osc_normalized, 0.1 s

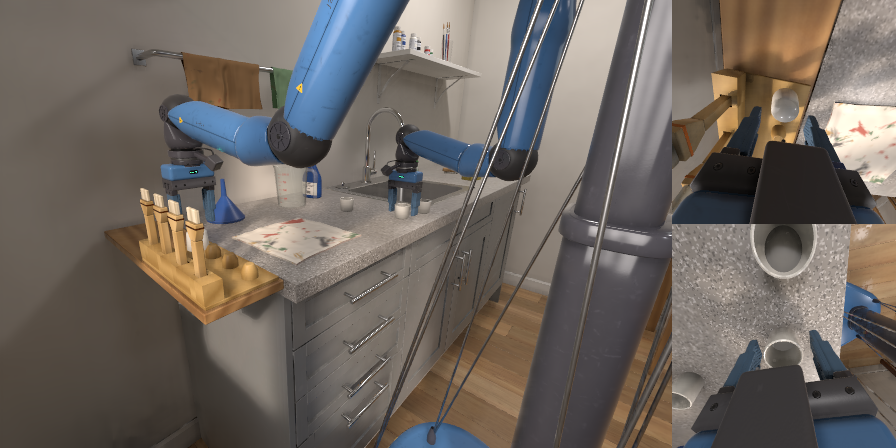R 388 -293 937, 0 0 -100, -100 -2 0, 70. L 582 287 990, 0 0 -100, 1 -100 0, 62. Base. Camera -110 573 1199, 64 -70 -31, -74 -68 1

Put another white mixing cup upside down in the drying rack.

[0.000, 0.000, 0.000, 0.000, 0.000, 0.000, -0.45, 0.000, 0.000, 0.000, 0.000, 0.000, 0.000, -0.33, 0.000, 0.000, 0.000]
